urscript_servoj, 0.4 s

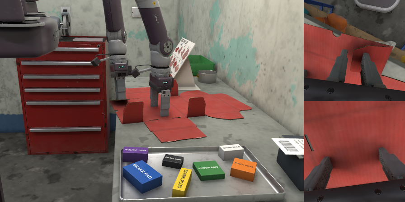R joints -19 60 27 68 0 24 18, 478 -43 15, 0 0 -100, -3 100 0, 94. L joints -15 30 62 81 80 15 -64, 358 52 37, 1 -27 -96, -1 96 -27, 29. Torso joints 877. Base. Camera 163 -927 358, 29 90 -32, 95 -30 3
servoj([-0.3368, 1.0537, 0.4767, 1.1828, -0.0032, 0.4242, 0.3125]) # right
rq_move(0) # right
servoj([-0.2555, 0.5210, 1.0875, 1.4072, 1.4030, 0.2624, -1.1192]) # left
rq_move(176) # left
set_torso([0.877])
set_base([0.000, 0.000, 0.0000])

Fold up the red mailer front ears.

servoj([-0.3361, 1.0709, 0.4774, 1.1715, -0.0012, 0.4150, 0.3100]) # right
servoj([-0.2103, 0.5497, 0.8281, 1.6897, 1.1921, 0.1066, -0.9685]) # left
rq_move(173) # left
